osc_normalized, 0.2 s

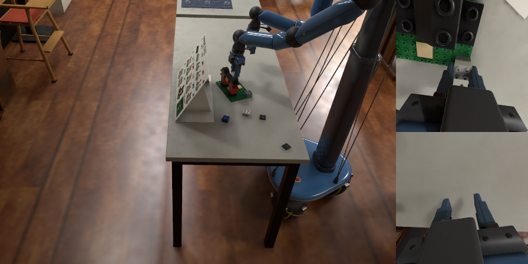R 395 -316 97, 0 0 -100, 25 -97 0, 46. L 499 -137 49, 0 0 -100, 38 -92 0, 30. Base. Camera 777 1620 1203, -4 -74 -67, -100 2 4

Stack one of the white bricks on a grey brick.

[0.000, 0.000, 0.000, 0.000, 0.000, 0.000, 0.01, 0.004, -0.003, -0.023, 0.000, 0.000, 0.000, 0.99, 0.000, 0.000, 0.000]
